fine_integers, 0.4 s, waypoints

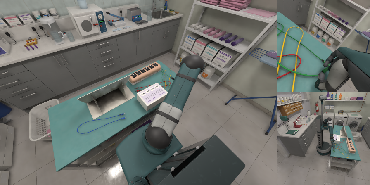R 380 -543 35, 23 4 -97, 19 -98 0, 13, tips 18 27 106, 17 66 108, 7 44 74. Base. Head -31 53. Camera 3 136 812, 52 -31 -80, -51 -86 0
37961,-54320,3523,-30858,-2906,-3690,1252,1760,2747,10639,1731,6637,10778,652,4361,7409,0,0,0,-5374,9258

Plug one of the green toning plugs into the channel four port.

36655,-54765,3730,-30878,-2615,-3607,1280,1755,2738,10590,1767,6606,10777,652,4375,7415,9,0,-3,-5369,9259
